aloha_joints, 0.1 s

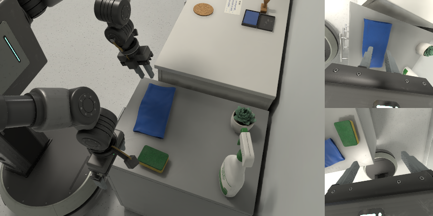R joints 129 3 -138 104 -38 29 -172, 511 -96 178, 0 0 -100, 0 -100 0, 110. L joints 116 39 -120 137 -72 -17 -83, 463 281 142, 36 6 -93, 93 2 36, 32. Torso joints 555. Camera 740 -319 886, -19 53 -83, 94 34 0
[2.020, 0.675, -2.091, 2.392, -1.260, -0.289, -1.454, 0.29, 2.254, 0.046, -2.414, 1.813, -0.659, 0.498, -3.010, 1.00, 0.555]

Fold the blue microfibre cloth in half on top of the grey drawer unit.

done
